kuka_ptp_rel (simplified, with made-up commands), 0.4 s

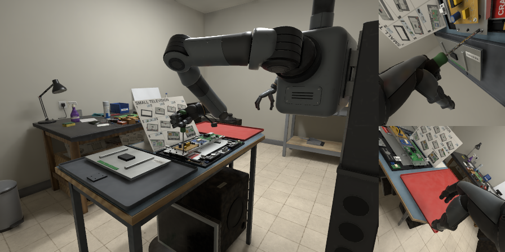R joints -45 98 17 82 -35 48 107, 446 -536 182, 0 1 -100, 86 51 0, 63, tips 16 7 123, 27 86 125, 6 86 125, -16 86 121. L joints 87 46 -114 115 41 -115 58, 516 238 179, -9 97 -22, -97 -3 25, 29, tips 16 6 124, 24 -40 68, 6 -39 65, -13 -39 60. Torso joints 734. Base. Camera -131 809 370, 67 -71 -22, -73 -69 -1

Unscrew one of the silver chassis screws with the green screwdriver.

R: PTP_REL {A1 1.61, A2 -0.76, A3 -1.02, A4 -0.19, A5 -1.05, A6 0.40, A7 0.34}
R: GRIP(62.0)
L: PTP_REL {A1 7.97, A2 -7.80, A3 -4.16, A4 -7.25, A5 24.52, A6 -0.43, A7 11.83}
L: GRIP(31.9)
L: SET_middle({middle_x 0.0, middle_y -2.9, middle_z 2.9})
L: SET_ring({ring_x 0.0, ring_y 2.8, ring_z 0.4})
SET_torso({t1 1.3})
